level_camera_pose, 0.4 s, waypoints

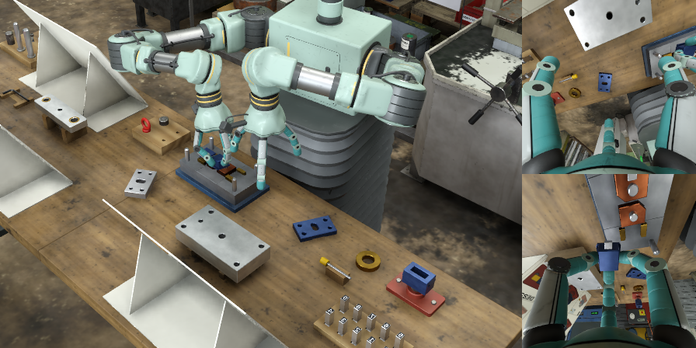R -92 1114 1432, 16 96 -24, 99 -14 7, 23, tips 0 -23 146, 20 11 146, -12 7 144. L 13 993 1276, 0 100 0, -82 0 57, 142, tips 0 82 147, 71 -41 147, -71 -41 147. Camera 1243, 0 63 78, 100 -1 0
R477778608516596476599486507023t500500500i500500500m500500500 L503748569500600500418500557142t500500500i500500500m500500500

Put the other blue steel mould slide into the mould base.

R490781610525595479595480523008t500511496i489489494m503498499
